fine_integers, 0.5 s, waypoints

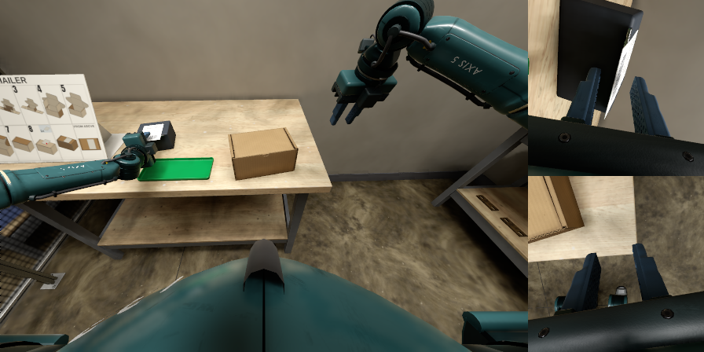R 536 -206 231, 29 7 -95, 16 -99 -2, 34. L 660 432 77, 94 23 -23, 22 6 97, 32. Base. Head 0 47. Camera 109 0 467, 68 0 -73, 0 -100 0
53576,-20616,23061,-30530,-2386,-4645,3404,66023,43158,7722,12303,15780,12445,3197,0,0,0,-7,8192

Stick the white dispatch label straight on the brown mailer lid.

53644,-20611,22999,-30529,-2387,-4646,3404,66109,43107,7725,12405,15657,12342,0,58,3,1,-4,8162
